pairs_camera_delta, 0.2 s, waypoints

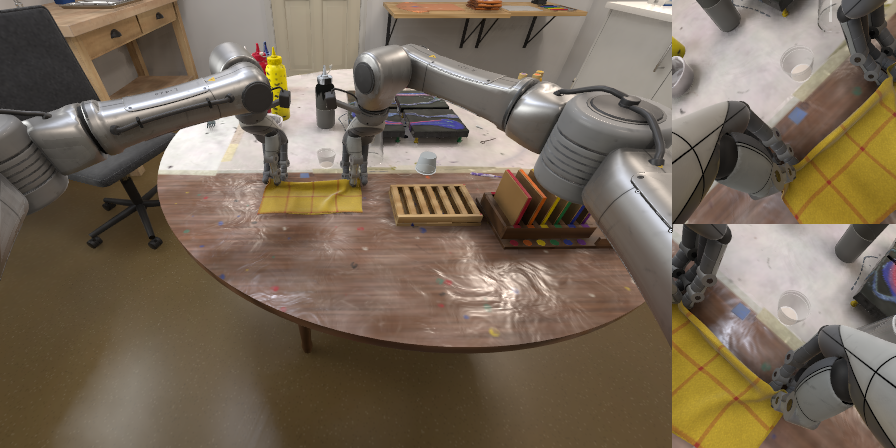R 40 -97 686, 0 95 32, -18 -31 93, 0, tips 18 47 132, 28 58 135, 6 58 134, -11 55 132. L -135 -100 687, 0 95 31, -21 30 -93, 0, tips 19 -52 132, 26 -63 137, 5 -58 135, -11 -53 131. Base. Head 5 42. Camera 411, 0 -74 -67

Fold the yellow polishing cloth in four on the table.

R: position x=-1 y=+0 z=+0 thumb thumb_x=-1 thumb_y=+2 thumb_z=-1 index index_x=-4 index_y=-2 index_z=-1 middle middle_x=+0 middle_y=+2 middle_z=+0 ring ring_x=-1 ring_y=+7 ring_z=+0 | L: position x=-1 y=+0 z=-1 rotation rx=+0.5 ry=-0.1 rz=+0.1 thumb thumb_x=-1 thumb_y=+2 thumb_z=-1 index index_x=-2 index_y=+7 index_z=-3 middle middle_x=+1 middle_y=-1 middle_z=-1 ring ring_x=-1 ring_y=-8 ring_z=+0 | base forward=+0 left=+1 turn_left=+0.0 | head pan=+0.1 tilt=+0.0
